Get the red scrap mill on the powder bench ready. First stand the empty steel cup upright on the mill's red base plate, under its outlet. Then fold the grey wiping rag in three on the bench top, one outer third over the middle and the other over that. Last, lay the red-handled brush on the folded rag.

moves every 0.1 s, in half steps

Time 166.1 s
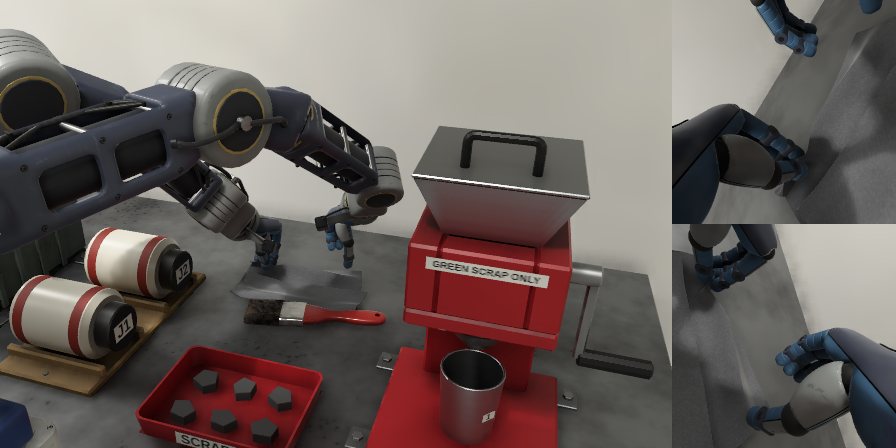C526 R503631485501600505463496593048t513509604i518570605m503569606r489570602e467546407 L471636487502598517455516412000t512468605i518458605m503459607r490462603e416541411

L497478496512504500500e519492470
L495482493510502500500e505486485
R498498498 L496482489510502498500e494480501
L496482489510502498500e491478504
L498482488510502498500
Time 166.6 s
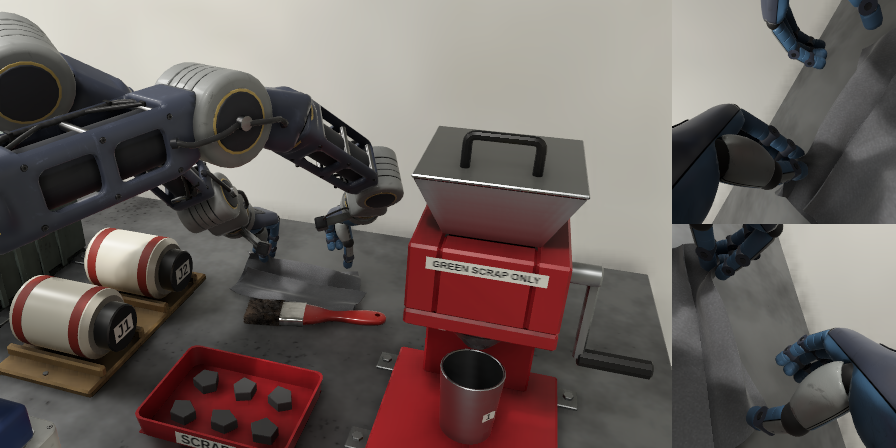C526 R503631485501600505463496593048t513509604i518570605m503569606r489570602e467546407 L470632485503596527453525415000t512468605i518458605m503459607r490462603e417536408

L498490492506502499500
hold
L498498498
hold
R498498498500502500500t500506500i500495500m500495499r500495500
R500504500500510502500
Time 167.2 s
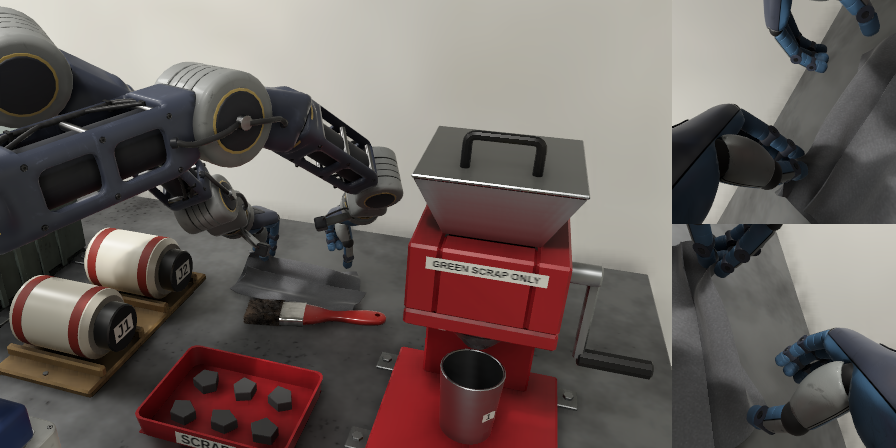C526 R503631485501600505465496593043t513512604i518567605m503567605r489568602e467546407 L471631485504596528452527416000t512468605i518458605m503459607r490462603e416534408

R500508500498520502500i500495500m500495500r500495500
R500512500498524500500t500502500i500499500m501500500r500497500
R500512500498524500500t500506500i500497500m500499500r500498500
R502512500498524500500t500501500i500499500
R500512500498524500500t500505500i500497500m500497500
